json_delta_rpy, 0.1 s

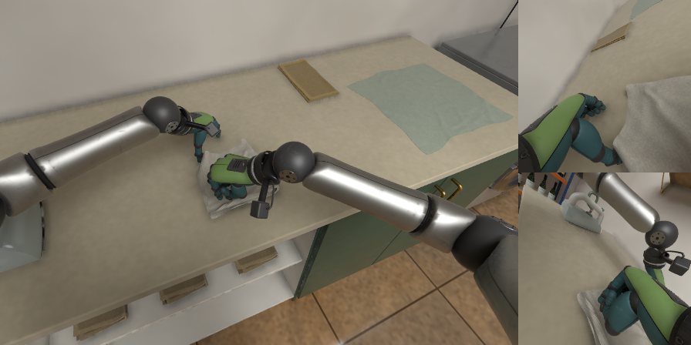R 480 91 40, 9 26 -96, 34 90 27, 0, tips 21 44 81, 17 48 124, 6 43 74, -10 40 67, -22 38 59. L 669 147 17, 6 -2 -100, -94 35 -6, 85, tips 15 3 124, 21 -97 125, 4 -97 126, -13 -98 121, -28 -97 106. Camera 127 0 547, 64 0 -77, 1 -100 0

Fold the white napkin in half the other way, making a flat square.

{"right": {"position": {"x": -2.1, "y": -0.4, "z": 0.9}, "rotation": {"roll": -1.0, "pitch": 1.0, "yaw": -2.5}}}
